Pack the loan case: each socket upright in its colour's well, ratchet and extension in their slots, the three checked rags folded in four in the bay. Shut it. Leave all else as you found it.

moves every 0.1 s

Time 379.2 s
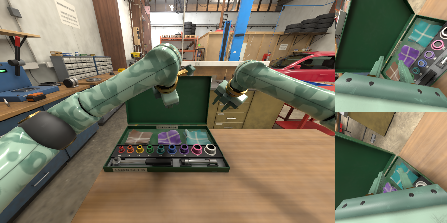C526 R562554377495577563570548447040e605535285 L501540359506568573527570434040e436536299 E500526

R501491520510491486500 L495474497507505510500
R501491520510491486500 L495475497506505510500
R502491521510491487500 L496475497506504509500
R501491521510491487500 L496477498505504508500
R501490519510491487500 L496479498505504508500
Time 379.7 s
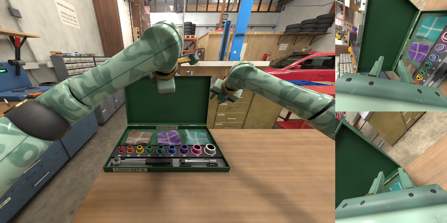C526 R563550388501566575587536467040e601536289 L498528358501560580510579440040e436529298 E500526

R500489518509491487500 L496481498505503507500
R500490518509492488500 L497483498505503506500
R500491518509492488500 L497486499503502505500
R500492517508492488500e495499502 L498492500502501503500
R501491515508493489500
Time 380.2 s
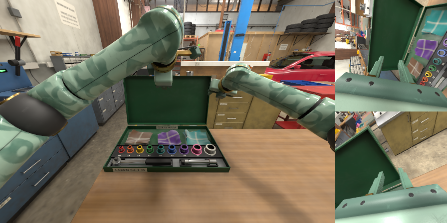C526 R563545397503554584597519485040e597536291 L497521357500555583500583445040e436526297 E500526

R500491514508493490500
R499493513507493491500
R499494512507494491500
R500494511506495492500
R500495510506495492500
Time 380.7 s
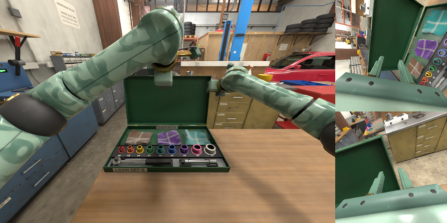C526 R563542404501544590600504497040e594537292 L497521358499555583501583445040e436526297 E500526

R500495509505496494500
R500497505
R500497501501499499500
hold
hold
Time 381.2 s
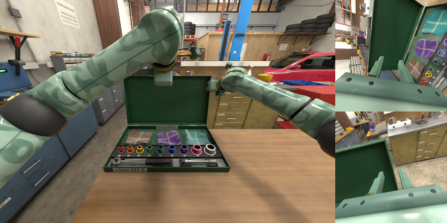C526 R562541406500540591600499500040e593537293 L497521358499555583501583445040e436526297 E500526

R500501504500500500496
R500503508500500500490
R499505512
R498506515500500501494
R499507516
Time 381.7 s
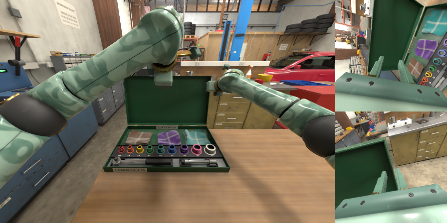C526 R562544412499541591600500501024e588537295 L497521358499555583501583445040e436526297 E500526

R500507515500501500496
R500506514
R500505511
R500503506
hold
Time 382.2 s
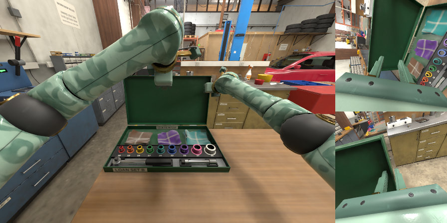C526 R562547418500541591600500500020e578538298 L497521358499555583501583445040e436526297 E500526

hold
hold
hold
R500499499500500500480
hold
hold
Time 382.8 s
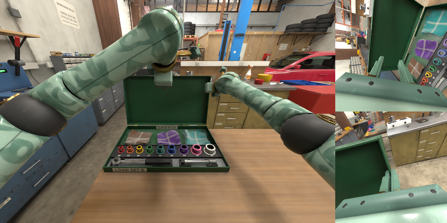C526 R563547418500541591600500500004e578538298 L497521358499555583501583445040e436526297 E500526

hold
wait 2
R497497496502500500500
R497496493503500500500
R497496490505500500500
R497495488506499500500
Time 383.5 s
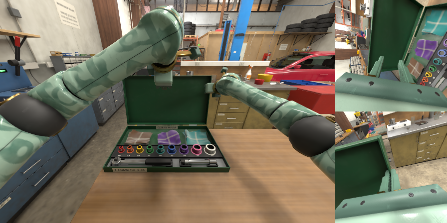C526 R563546416501537593600500499004e583539296 L497521358499555583500583445040e436526297 E500526

R497495485507499500500
R497496483508500500500
R497496481509500500500e527508488
R497497479509499501500e526509488
R497498479510499501500
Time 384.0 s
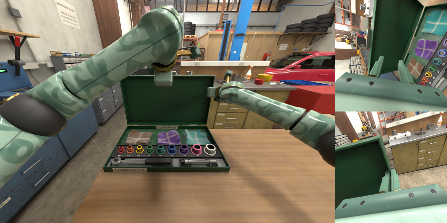C526 R563545408500523597600500500004e597543291 L497521357500555583501583445040e436526297 E500526

R497499478510500500500
R497500478510500500500
R496501477510500501500
R497502477509500501500
R497503478509500501500
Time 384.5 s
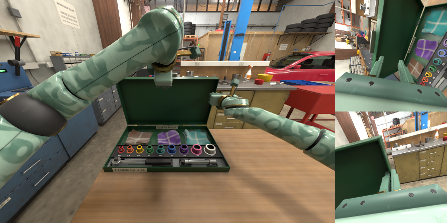C526 R563545397500503600600500500004e607553285 L497521357500555583500583445040e436526297 E500526

R498503480510500501500
R499503481510500501500
R499504481509500501500
R499505481509500501500
R499505482508500501500
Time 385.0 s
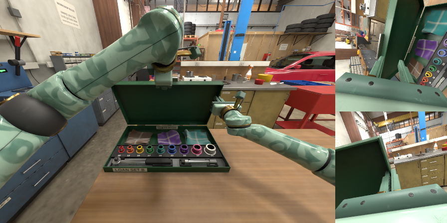C526 R563547387500484599600500500004e612563279 L497521357500555583501583445040e436526297 E500526

R498505483507500501500
R498505486506500501500
R498505487506500501500
R498504490505500501500
R498503493503500500500
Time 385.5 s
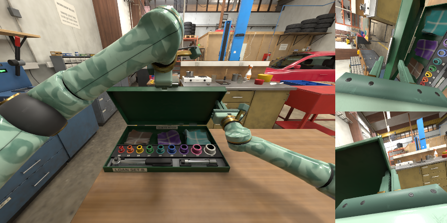C526 R563550380500472596600501500004e613569275 L497521357500555583501583445040e436526297 E500526

R498502496
hold
hold
hold
L500501502500500500490
L501502506500500500484
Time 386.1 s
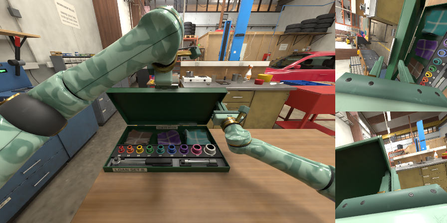C526 R563550379500470595600500500004e614570275 L497521358499555583500583445033e436526297 E500526

L501504509
L501504511500500500496
L500506512
L501506513
L501506512
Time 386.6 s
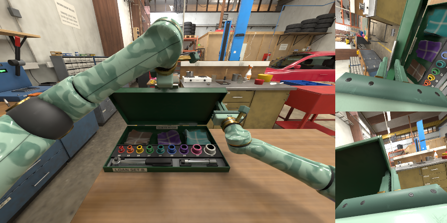C526 R563550379500470595600500500004e614570275 L498524364499556583500583444020e438528298 E500526

L503505511500501500500e503501500
L505505508e497482495
L502504508e491463489
L497501505e491468490
hold
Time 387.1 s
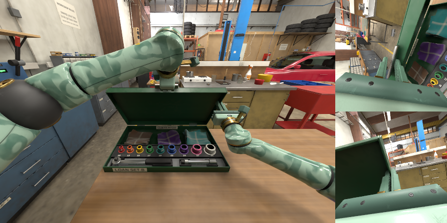C526 R563550379500471596600500500004e614570275 L499527369500556583500583444021e437519295 E500526

hold
R498500499500499501500
hold
hold
R498500499500500501524
hold
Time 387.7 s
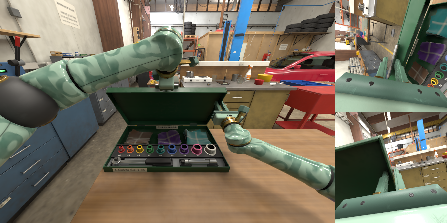C526 R563550379500471596600501500028e614570275 L499527369500556583500583444021e437518294 E500526

R499500499
hold
R500500498
R499501493
R499502487
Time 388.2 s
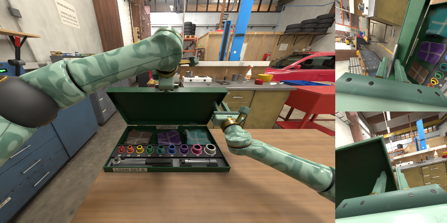C526 R563551377500471596600501500028e614570274 L499527369500556583500583444021e437518294 E500526

R500504481
R503506477
R512509476497498499500
R520510477494496499500e526485473
R529509478490495499500
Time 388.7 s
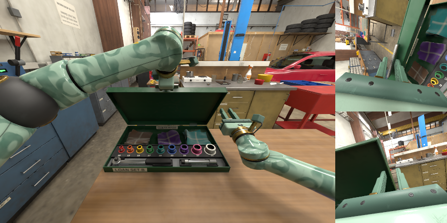C526 R568555366497476597600500504028e622569265 L499527369500556583500583444021e437518294 E500526

R534506479486494498500
R535504478484492497500
R533502477483491497500
R533500477483492498500
R533497477483492498500
